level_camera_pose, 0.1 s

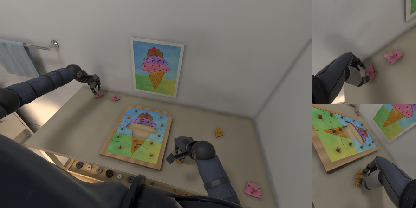R 124 635 349, 1 100 0, -27 0 96, 2, tips 15 32 124, 17 54 126, 6 44 69, -10 40 61, -20 40 55. L -345 608 755, 0 100 1, -25 1 -97, 12, tips 15 -28 125, 15 -66 125, 6 -43 74, -10 -40 66, -21 -39 59. Base. Camera 656, 2 68 73, 100 -4 0
R531659337501600500473500596002t500500500i500500500m500500500r500500500l500500500 L414652439500600501475501403012t500500500i500500500m500500500r500500500l500500500 B500500500

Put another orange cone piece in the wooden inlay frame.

R531658337501600500473500596000t501511497i501491497m500500497r500500497l500500498 L414652439500600501475501403011r500500499l501500499
